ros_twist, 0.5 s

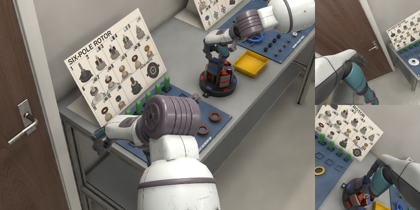R 692 -390 154, -1 -12 -99, 99 -16 0, 9, tips 22 37 153, 24 78 155, 9 56 79. L 586 356 437, 0 0 -100, -100 0 0, 119, tips 21 14 152, 30 -130 154, 6 -130 154. Camera 219 852 1242, 36 -60 -72, -86 -51 0

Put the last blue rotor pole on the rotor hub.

right_twist: {linear: {x: -0.004, y: -0.011, z: -0.019}, angular: {x: 0.04, y: -0.05, z: -0.03}}
right_gripper: {position: 0.000}
right_thumb: {thumb_x: 0.000, thumb_y: 0.000, thumb_z: 0.000}
right_index: {index_x: 0.000, index_y: 0.000, index_z: 0.000}
right_middle: {middle_x: 0.000, middle_y: 0.000, middle_z: 0.000}
left_twist: {linear: {x: 0.000, y: 0.000, z: 0.000}, angular: {x: 0.00, y: 0.00, z: 0.00}}
left_gripper: {position: 0.119}
left_thumb: {thumb_x: 0.000, thumb_y: 0.000, thumb_z: 0.000}
left_index: {index_x: 0.000, index_y: 0.000, index_z: 0.000}
left_middle: {middle_x: 0.000, middle_y: 0.000, middle_z: 0.000}
